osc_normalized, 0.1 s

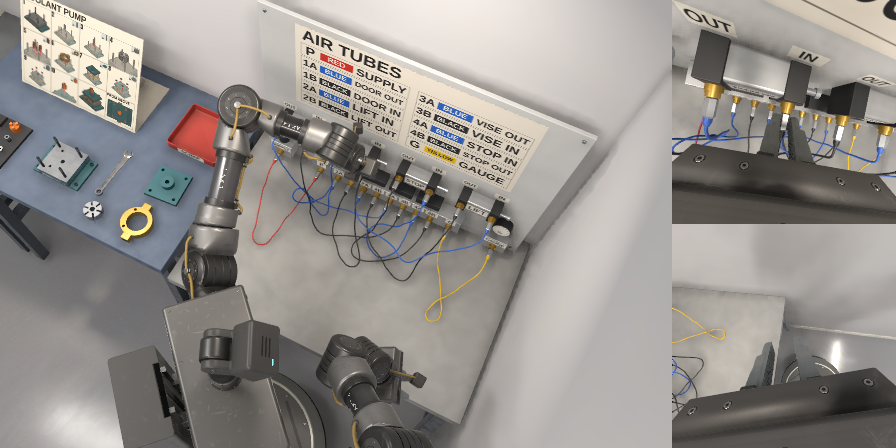R 408 -118 279, 43 -21 -88, -43 -90 0, 28. L 536 466 210, 39 19 -90, 70 -70 15, 12. Base. Camera 109 -330 1692, 18 40 -90, 94 -32 5

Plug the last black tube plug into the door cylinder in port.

[0.000, 0.000, 0.000, 0.000, 0.000, 0.000, 0.49, 0.000, 0.000, 0.000, 0.000, 0.000, 0.000, 0.48, 0.000, 0.000, 0.000]
